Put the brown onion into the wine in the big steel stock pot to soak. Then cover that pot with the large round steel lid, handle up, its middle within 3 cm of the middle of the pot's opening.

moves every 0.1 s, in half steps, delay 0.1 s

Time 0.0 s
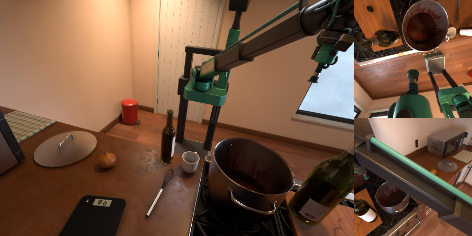C531 R601530363500600500404500528040e597492385

hold
R490506498
R476514495499498503500
R455526490500496504500
R435536488499494507500
R416546489499492507500
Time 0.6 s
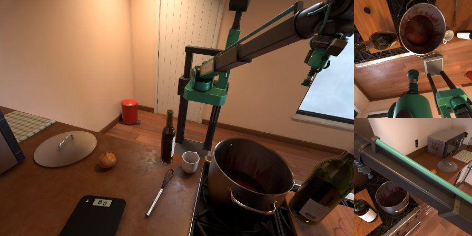C531 R592535361497600499403497525040e590497384

R401552491498490510500
R396552495496488512500
R393550499497488514500
R396546504497486514500
R395544509497486514500
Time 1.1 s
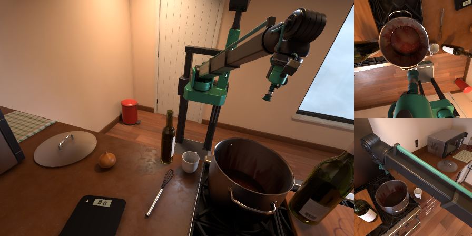C531 R566548360487599496402488515040e571509385

R394544516495486515500
R395544519496486517500
R393542525497484519500
R394542526497482519500
R394540531497482519500
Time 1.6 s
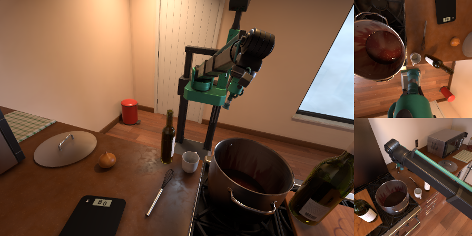C531 R536560366473596490404473501040e552521394

R395540535495484519500
R399538537494482518500
R401538539496482517500
R398540542497482519500
R398540542495484519500
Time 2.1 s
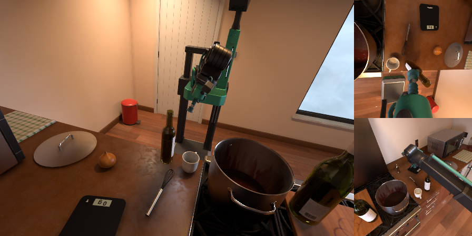C531 R512570376461590482410459488040e534533408

R401540543495484519500
R402542545495482519500
R405544541497482519500
R404546540496484517500
R403554538496484517500
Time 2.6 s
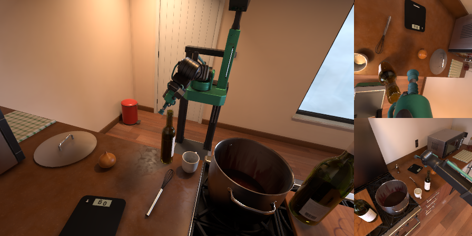C531 R487581387451582472420444477040e517547424

R402560536496484517500
R407564532496486517500
R413566525496486517500
R419574518497486514500
R422580510497488514500
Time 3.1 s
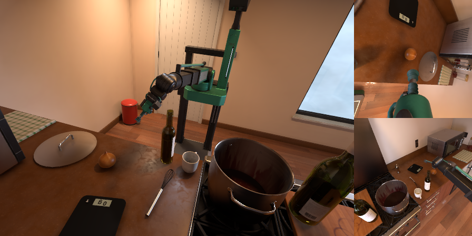C531 R463598394444574462433433469040e499566435

R427586502496488512500
R433590495498490512500
R440590490499492509500
R452582483499492507500
R465566484498494505500
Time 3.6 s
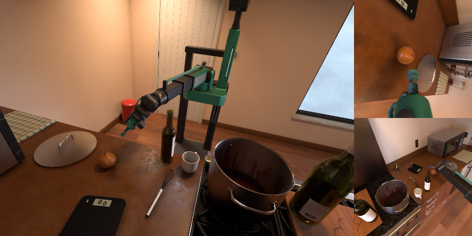C531 R446621393441568456442427464040e486588437

R477546486
R488524492
hold
R498502501
hold
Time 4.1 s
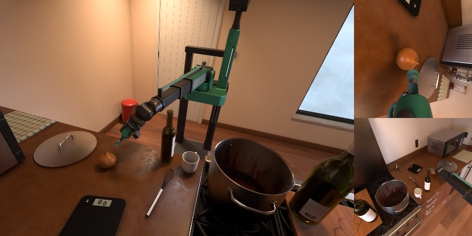C531 R443627391441567455443426464040e483594435

R500500500500500500460
R496506495
R489518489
R481532484
R479542481
R483540485
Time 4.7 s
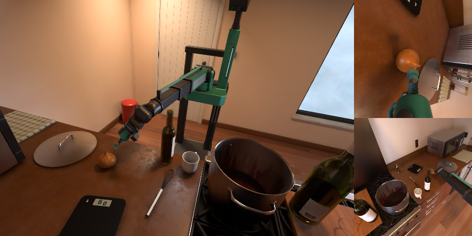C531 R440632389441567455443426464000e480599432

R490534491
R495526498
R497520499
R499516498
hold
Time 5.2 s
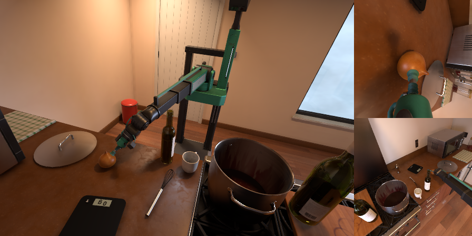C531 R438638387441566455444425464000e479604431

R497512497
hold
hold
R497502497
R497488497
R501462497
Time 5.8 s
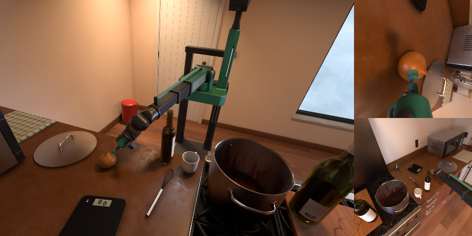C531 R438638387441567455443426464000e479603431

R513436499502500499500
R524424496503500497500
R531428491504500494500
R529440492504500494500
R526454494503500497500
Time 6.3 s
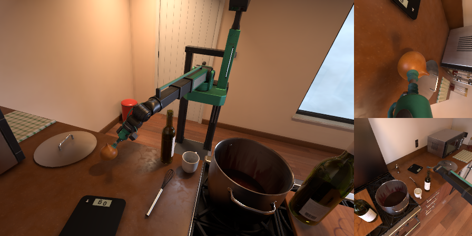C531 R443623386443570457441428463000e482587429

R517474495
R507488497
hold
hold
R502498499
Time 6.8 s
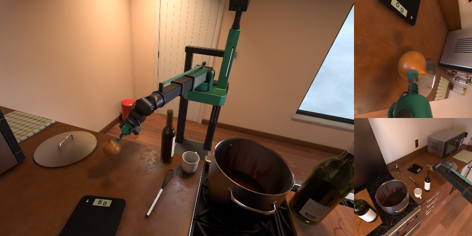C531 R446618385444571457440429462000e484584428

R510488498502500499500
R521472498503500497500
R537452496504500494500
R551440492504500494500
R567428485505500491500
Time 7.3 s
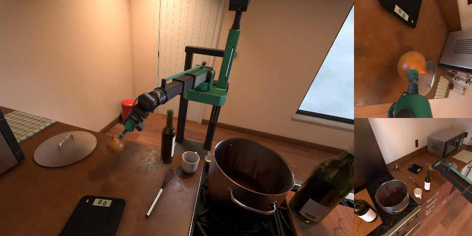C531 R453609384446573459438432460000e489576426

R577424483509500490500
R585424480510500487500
R587432479510500487500
R588436477511500485500
R591438475511500485500
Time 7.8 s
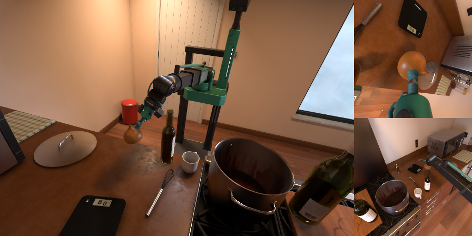C531 R474591379455582466431443455000e504556419

R595442474513500484500
R597450473513500484500
R599454472513500484500
R600460474513500484500
R603462473512500482500
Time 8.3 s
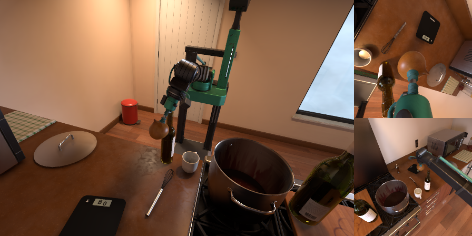C531 R500578372467591475424459450000e521541407

R603468471512500482500
R604472468512500482500
R606478467513500484500
R606488467513500484500
R606496467513500484500
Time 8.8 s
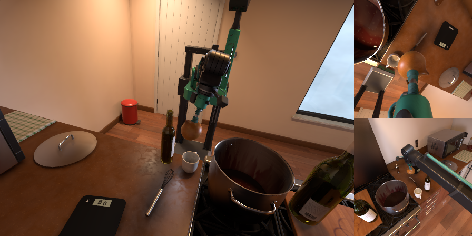C531 R527572363481597486419476446000e539532394

R605504465513500484500
R607512465511500485500
R605522465511500485500
R601532467510500487500
R593544468508500488500
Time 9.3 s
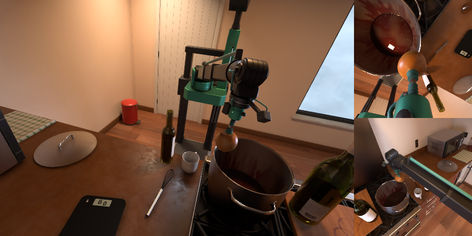C531 R554576354494600496417493445000e557535380

R588558472506498489500
R577572477505500491500
R569584478
R555594482
R541600485
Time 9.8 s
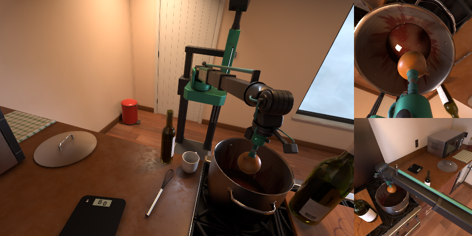C531 R573596348500600500417499444000e572552373

R525606492
R516610496
R508600499
R502584499
R498558501
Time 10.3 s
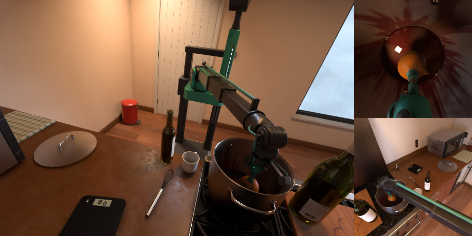C531 R577622346500600499417499445000e576575372

R498542501
R501526502
R500516500
R500508500502500499500
hold
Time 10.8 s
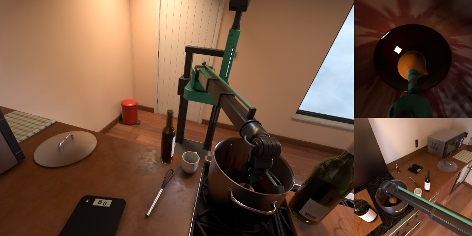C531 R577629347500600500417500445000e575582372

hold
hold
R501500502500500500530
hold
R500500500
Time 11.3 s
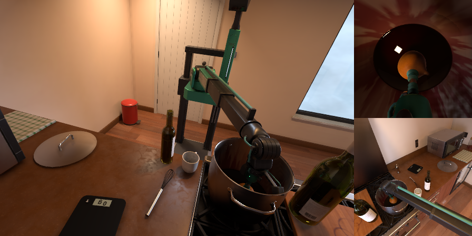C531 R577629347500600500417500444000e575582372

hold
hold
hold
hold
hold
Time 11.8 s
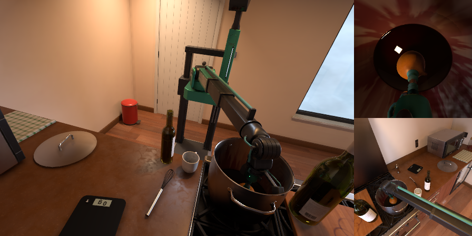C531 R577629347500600500417500444040e575582371

R500484500
R500466500
R500440500
R496420502
R486404503
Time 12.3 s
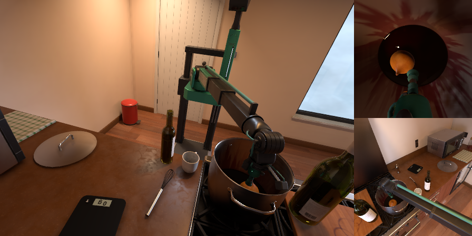C531 R577618347500600500417500445040e575572371

R472402510
R449410517
R427418523
R412438528
R405452531
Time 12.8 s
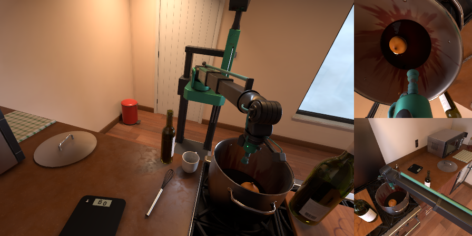C531 R560595352500600500417500445040e562552376

R399466533
R395474535
R393484533
R390490532
R392496532
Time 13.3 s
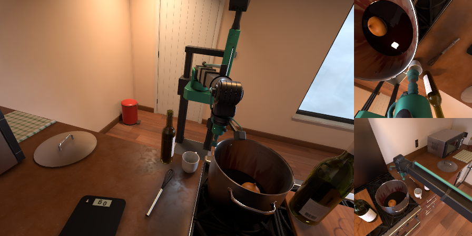C531 R535590360500600500417500444040e538547384

R390500532
R391504534
R389508535
R393510533
R391512534
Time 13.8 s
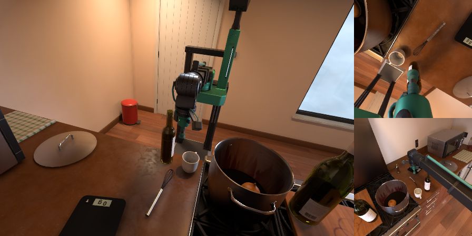C531 R507591369500600500417500444040e513548393

R391516534
R394518531
R392520532
R396520530
R392524532
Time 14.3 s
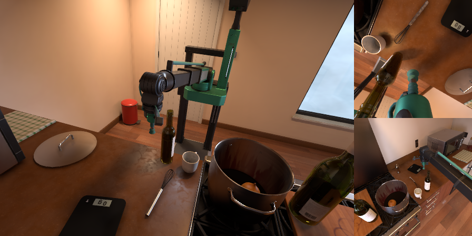C531 R480596378500600500417500445040e489552401

R392524532
R394524531
R392526532
R396528530
R394530531
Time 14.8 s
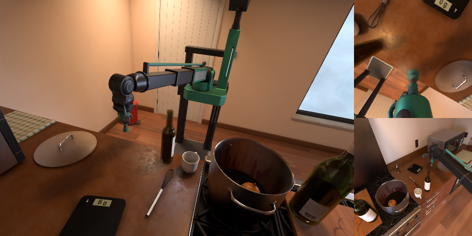C531 R449604387500600500417500444040e464558408

R394532531
R396534530
R396536530
R396536530
R397536529
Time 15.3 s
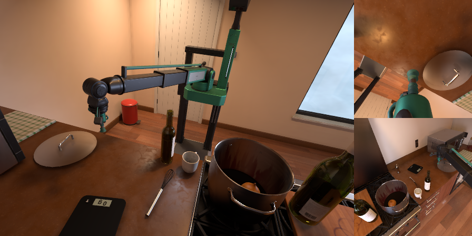C531 R425612394500600500417500444040e439566414

R397536527
R393540529
R396542530
R398542531
R404542529
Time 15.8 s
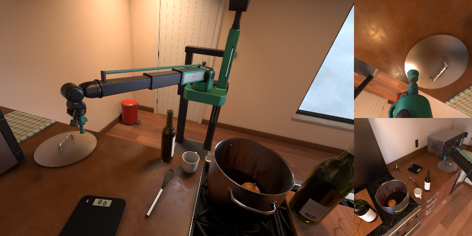C531 R398622402500600500417500444040e415575421

R410540524
R424536520
R444528517
R468520511
R486510503
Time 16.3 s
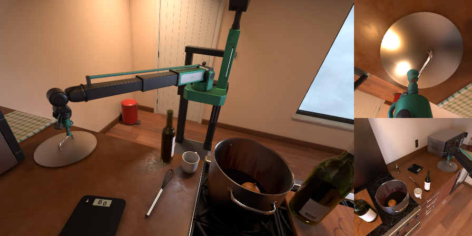C531 R381630407500600500417500444040e399582425

R496504502
hold
hold
R500516500500500500460
R500536500
R500554500
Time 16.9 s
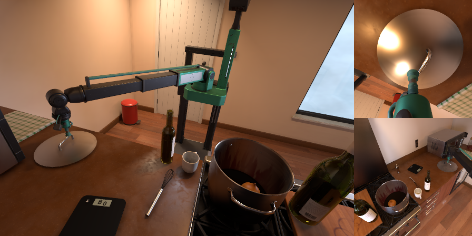C531 R380634407500600500417500444040e398586425

R500560500
R500552500
R500538500
R500526500
R500520500
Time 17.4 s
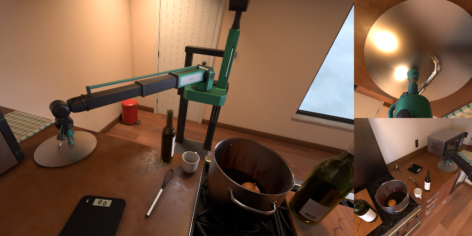C531 R380646407500600500417500444000e398597425

R500510500
hold
hold
R497496499
R500482500
R505460496
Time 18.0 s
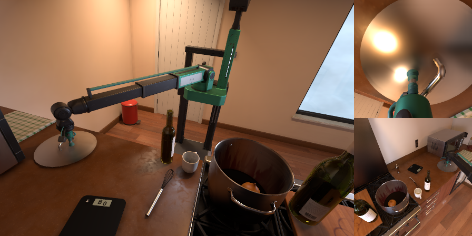C531 R380646407500600500417500444000e398596425

R514440492
R530434479
R543436467
R550444460
R549452462
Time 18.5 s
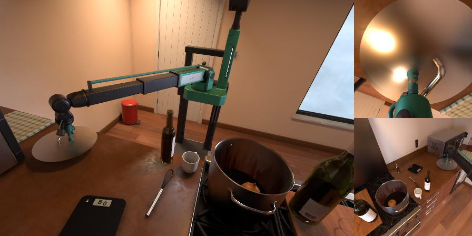C531 R387632402500600500417500444000e405583419

R541464472
R529476481
R513486490
R505492496
hold
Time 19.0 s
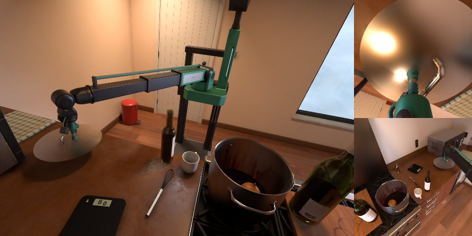C531 R394626397500600500417500444000e411579415

hold
R512490493
R527482482
R548470469
R563462459
R575454452
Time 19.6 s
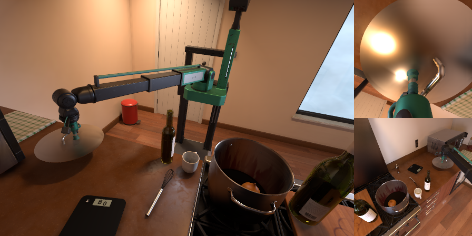C531 R401622392500600500417500444000e419574410

R585454448
R587454449
R587454449
R590454452
R593458453
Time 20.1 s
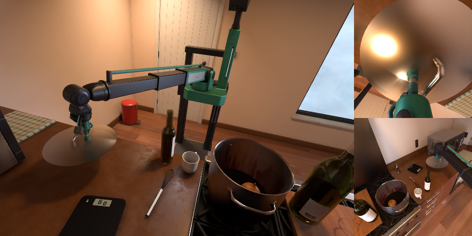C531 R423611379500600500417500445000e439564398

R596456454
R596456456
R597460458
R601462456
R602462458
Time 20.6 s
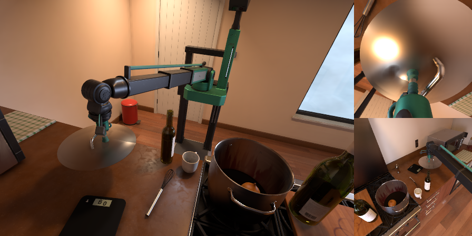C531 R448601367500600500417500445000e461555387

R601464463
R602466464
R605470465
R602470469
R603470473
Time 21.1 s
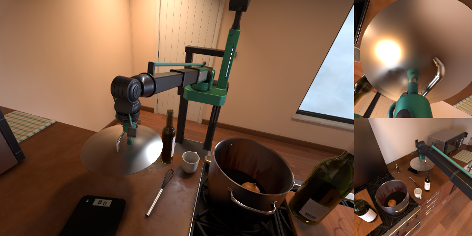C531 R474593357500600500417500445000e485548379

R606472474
R607476475
R608478479
R607480482
R611482485
